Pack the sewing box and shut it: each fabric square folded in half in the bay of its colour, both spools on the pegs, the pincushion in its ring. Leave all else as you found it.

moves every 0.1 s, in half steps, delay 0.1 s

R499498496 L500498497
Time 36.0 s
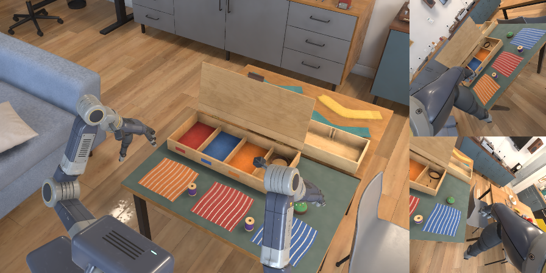C541 R565725431500600500579500561096t515488623i521606624m504606625r487607622l472604602e543737370 L447719485500600500421500439096t515512623i521394624m504394625r487393622l472396602e390733455

B502502502
R500500497 B509506506
B518513512
B526519519
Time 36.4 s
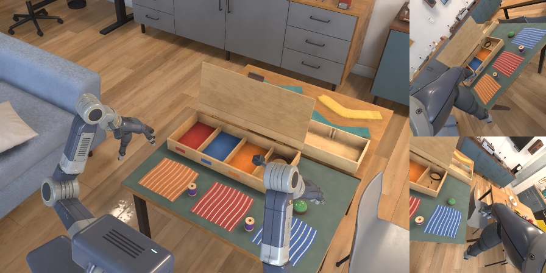C541 R565724433500600500579500562096t515488623i521606624m504606625r487607622l472604602e543737373 L446719486500600500421500439096t515512623i521394624m504394625r487393622l472396602e390733456

B534525525
B540530529
B545534533
B549537536
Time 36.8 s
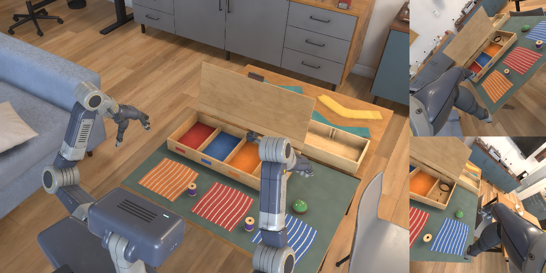C541 R563725458500600500574500567096t515488623i521606624m504606625r487607622l472604602e545737397 L441719503500600500426500433096t515512623i521394624m504394625r487393622l472396602e386733469

B552540538
B553541538
B552540538
L498498495 B550538537
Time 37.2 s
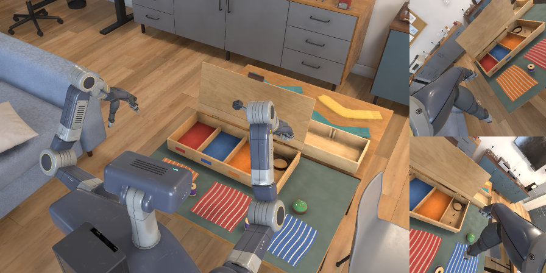C541 R554725503500600500565500576096t515488623i521606624m504606625r487607622l472604602e545737434 L427719532500600500435500424096t515512623i521394624m504394625r487393622l472396602e379733488

B547535535
B542532531
B537527526
B530522521
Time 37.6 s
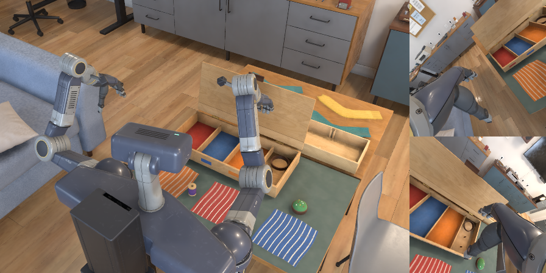C541 R544725534500600500558500582096t515488623i521606624m504606625r487607622l472604602e541737469 L415719551500600500442500418096t515512623i521394624m504394625r487393622l472396602e370733505

B522516516
B513510510
R500496492
hold
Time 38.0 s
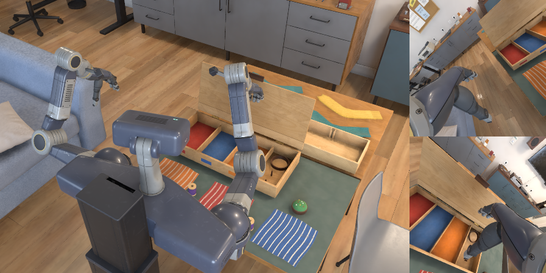C541 R538725551500600499553500585096t515488623i521606624m504606625r487607622l472604602e538737486 L408720561500600499446500416096t515512623i521394624m504394625r487393622l472396602e365733512

hold
hold
hold
hold
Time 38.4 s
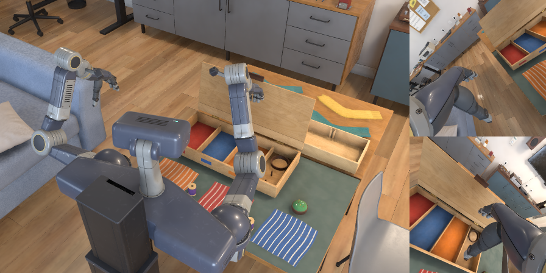C541 R538725550500600500554500584096t515488623i521606624m504606625r487607622l472604602e538737486 L408719560500600500446500416096t515512623i521394624m504394625r487393622l472396602e365733513

hold
hold
R501498496
R501490498e498490501 L501490498e501492502
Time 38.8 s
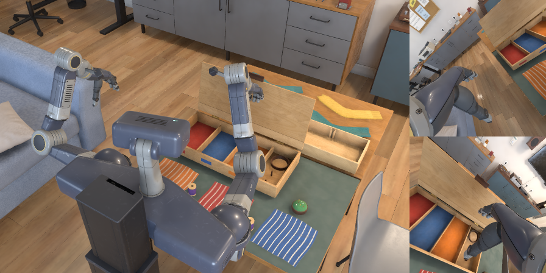C541 R538725550500600500554500584096t515488623i521606624m504606625r487607622l472604602e538737486 L408719561500600500446500416096t515512623i521394624m504394625r487393622l472396602e365733513

R499478498e498476501 L499476498e501478502
R499464496e500464500 L501462498e501464502
R501452496e500454500 L501452496e501454502
R501442496e498442501 L501442496e503446503
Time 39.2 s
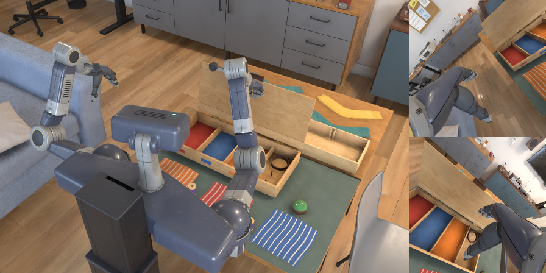C541 R537719550500600500554500584096t515488623i521606624m504606625r487607622l472604602e538732486 L408713561500600500446500416096t515512623i521394624m504394625r487393622l472396602e365729513

R501444498e496444501 L501442496e503446503
R501452498e498452501 L501452498e500454500
R501456498e500456500 L499458498e500458500
R501460496e500460500 L499460498e501462502
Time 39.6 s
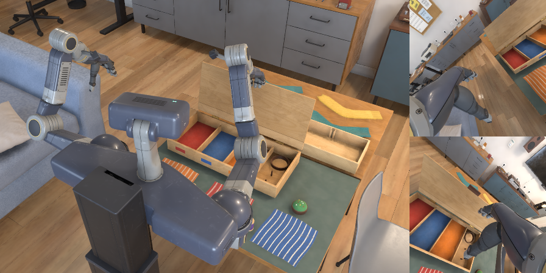C541 R538708551500600500553500585096t515488623i521606624m504606625r487607622l472604602e537720486 L408702561500600500446500416096t515512623i521394624m504394625r487393622l472396602e365717513

R501458496e500458500 L501456496e501460502
R501456496e500456500 L501456496e501458502
R501458496e500458500 L501458496e500460500
R501468496e500468500 L501468496e501468502
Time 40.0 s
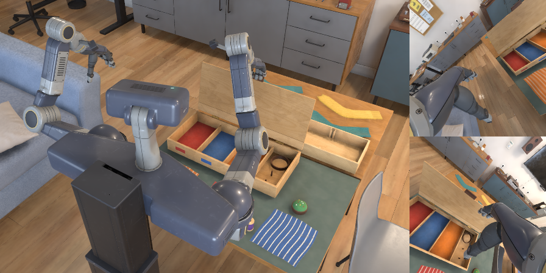C541 R538699550500600500554500584096t515488623i521606624m504606625r487607622l472604602e538711486 L408694561500600500446500416096t515512623i521394624m504394625r487393622l472396602e365708513

R501482498e500482500 L501480498e498482499
Le501492502
hold
hold
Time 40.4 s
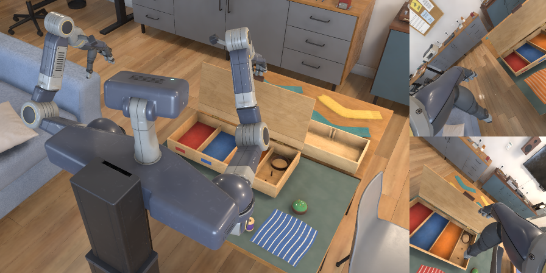C541 R538695550500600500554500584096t515488623i521606624m504606625r487607622l472604602e538707486 L408689561500600500446500416096t515512623i521394624m504394625r487393622l472396602e365703513

hold
hold
E496508
L499498496 E486532
E471565
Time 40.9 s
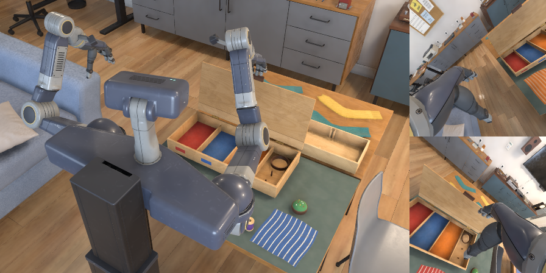C541 R538695550500600500554500584096t515488623i521606624m504606625r487607622l472604602e538707486 L408689561500600500446500416096t515512623i521394624m504394625r487393622l472396602e365704513

E458596
E450614
E450614
R500498496 E458594
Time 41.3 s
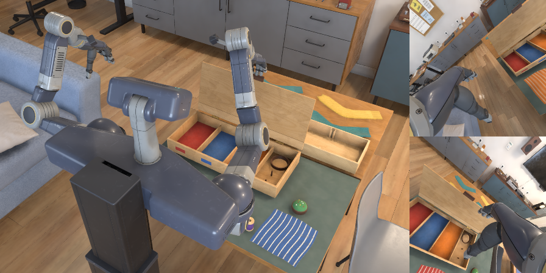C541 R538695551500600500554500584096t515488623i521606624m504606625r487607622l472604602e538707486 L408689561500600500446500416096t515512623i521394624m504394625r487393622l472396602e365704513

E473560
hold
hold
hold
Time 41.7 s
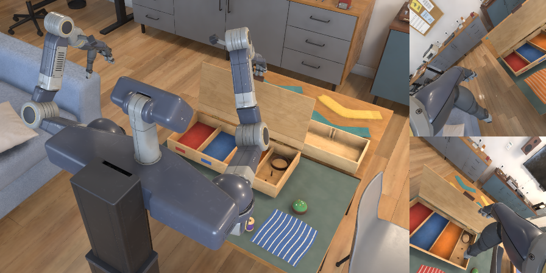C541 R538695550500600500554500584096t515488623i521606624m504606625r487607622l472604602e538707486 L408689561500600500446500416096t515512623i521394624m504394625r487393622l472396602e365704513

hold
hold
hold
L512512492t500497501i500503501m500503500r500503500l500502501e494504490
L526528488t500492502i500504501m500502500r500506500l500504502e486504478
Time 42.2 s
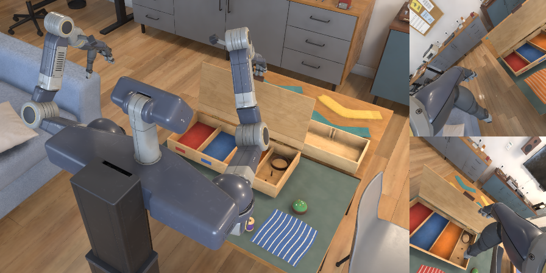C541 R538695550500600500554500584096t515488623i521606624m504606625r487607622l472604602e538707486 L408690561500600500446500416096t515512623i521394624m504394625r487393622l472396602e365704513

L539546487t500497501i500502501m500503500r500503500l500502501e481510470
L549560483t500493500i500509500m500509500r500508500l500504502e486522478
L555566482t500491500i500511500m500512500r500510500l500505503e494538494
L555566482t500489500i500511500m500512500r500512500
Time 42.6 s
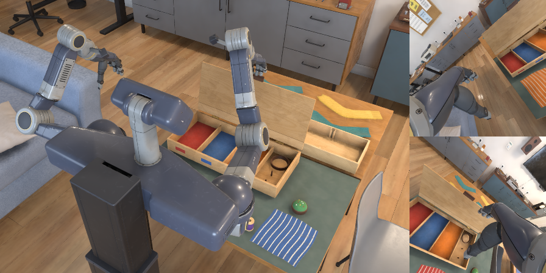C541 R538695550500600500554500584096t515488623i521606624m504606625r487607622l472604602e538707486 L416699559500600500446499416092t515506625i521400626m504399625r488399622l472399604e361706507

L553566483t500492500m500506500r500506500l501506503
L551564484t500489500i500506500m500504500r500506500l501509503
L550564482t500498500i500503500m500503500r500503500l500501501
L547566481t500493500i500507500m500509500r500508500l500506501e506538501
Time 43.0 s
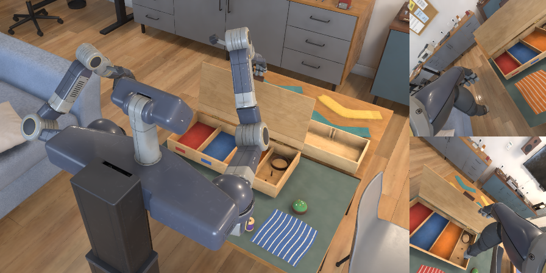C541 R538695550500600500554500584096t515488623i521606624m504606625r487607622l472604602e538707486 L429716555500600500446500416065t515492625i521413626m504410625r488411622l473409609e362716509

L547566481t500498500m500511500r500505500l500507501e507536500
L546566483t500493500i500508500m500512500r500508500l500512501e509538503
L547568484502502499500t500492500i500505500m500505500l500506500e513540506
L546568487t500491500i500505500m500505500r500505500l500504500
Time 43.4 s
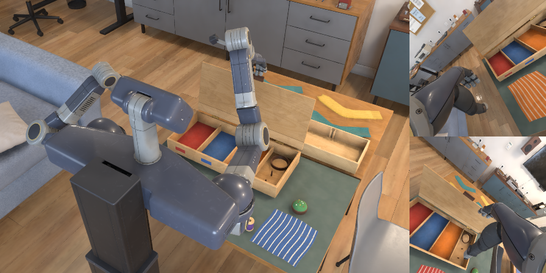C541 R538695550500600500554500584096t515488623i521606624m504606625r487607622l472604602e538707486 L438729552500600500446500416053t515488625i521419626m504421625r488418622l472417609e364724509

L545566485t500497500i500505500m500504500r500505500l500504500
L546566483t500497500i500505500m500505500r500505500l500505500
L546568483t500496500i500506500r500505500l500504500
L549570483t500491498i500504499m500502499r500504500l500504500e521532510
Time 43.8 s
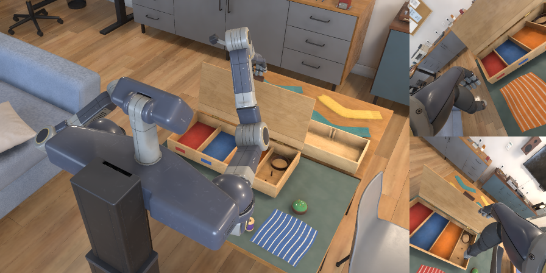C541 R538695550500600500554500584096t515488623i521606624m504606625r487607622l472604602e538707486 L448745550500600500446500416040t515481625i521425626m504427625r488425622l472423609e368733511

L548570486t500497500i500503500m500501500r500503500e523530509
L546570487t500491498i500506499m500503499e526536507
L548568486t500502500i500499500m500499500e530538507
L550568485i500499500m500500501e534536512
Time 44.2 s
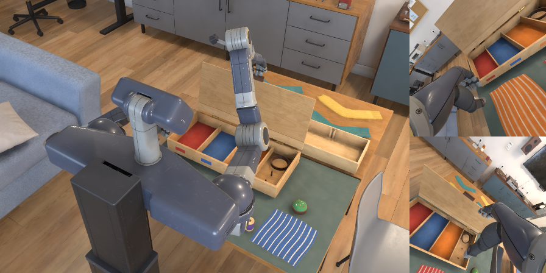C541 R538695550500600500553500584096t515488623i521606624m504606625r487607622l472604602e538707486 L460763547500600500446500416026t515472624i521432625m504430625r488429622l472427609e373741512

L550568485m500499501e535536511
L550570485e535538506
L542572487e531536497
L531572489e521534489
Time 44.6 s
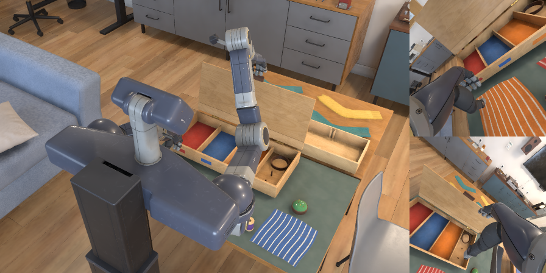C541 R538695550500600500554500584096t515488623i521606624m504606625r487607622l472604602e538707486 L471778544500600500446500416032t515476624i521430625m504429626r488429622l472427609e380749514

L518566495e511528484
L509558499e504520481
L503544501
L502528499
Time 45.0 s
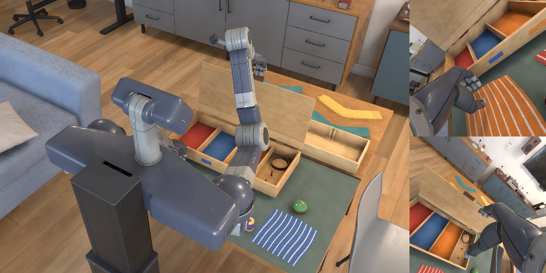C541 R538695550500600500554500584096t515488623i521606624m504606625r487607622l472604602e538707486 L474791544500600500446500416032t515476624i521430625m504429626r488429622l472427609e382755511

L501514497
hold
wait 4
L501496497
hold
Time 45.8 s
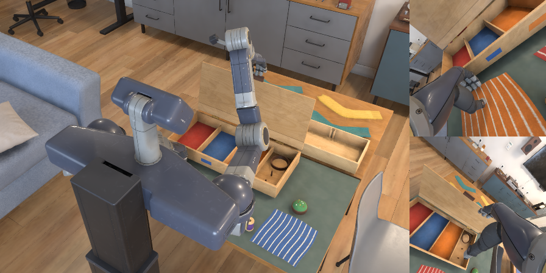C541 R538695550500600500554500584096t515488623i521606624m504606625r487607622l472604602e538707486 L474795544500600500446500416032t515476624i521430625m504429626r488429622l472427609e382756509

hold
hold
L501502497503500501500
L502506499506500498500
L502508499507500496500
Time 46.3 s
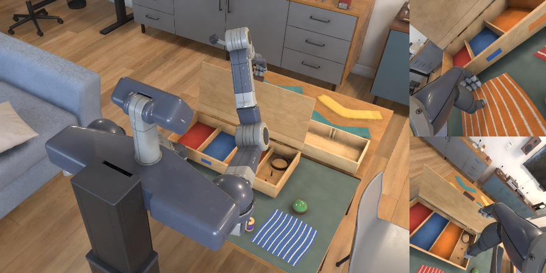C541 R538695550500600500554500584096t515488623i521606624m504606625r487607622l472604602e538707486 L474795544500600501446501416032t515476624i521430625m504429626r488429622l472427609e382756509

hold
L499502498
L499502498
L501504497
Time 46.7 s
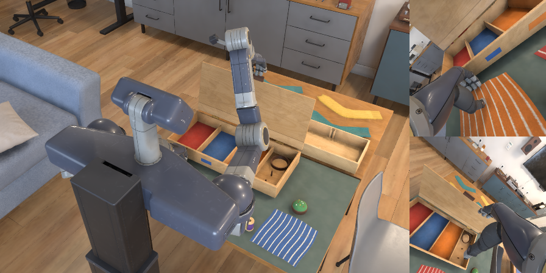C541 R538695550500600500554500584096t515488623i521606624m504606625r487607622l472604602e538707486 L474797544502600504446504416032t515476624i521430625m504429626r488429622l472427609e381757507

Lt499500501
hold
hold
L500502500
Lt500501500
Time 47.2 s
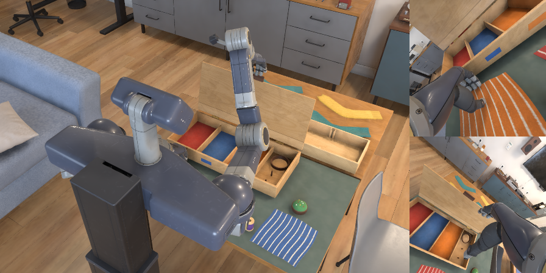C541 R538695550500600500554500584096t515488623i521606624m504606625r487607622l472604602e538707486 L475797544502600504446504416031t515476624i521430625m504429626r488429622l472427609e382757507

Lt500501500
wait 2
Lt500496500i500504500m500505500r500505500l500505500
hold
L499502498t500499500i500499500m500501500r500505500l500505500
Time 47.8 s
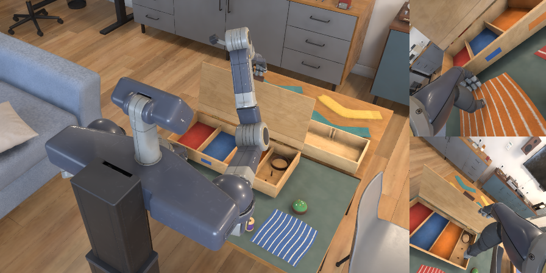C541 R538695550500600500554500584096t515488623i521606624m504606625r487607622l472604602e538707486 L475797544502600504446504416031t515477624i521430625m504430626r488430622l472428609e382757507

Lt501488497i500504499m500502499r500505500l500505500
Lt500496500i500502500m500501500r500499500l501500500
Lt501489498i500505499m500504499r500503500l500503500
Lt501483495i500509498m500506498r500503500l500503500
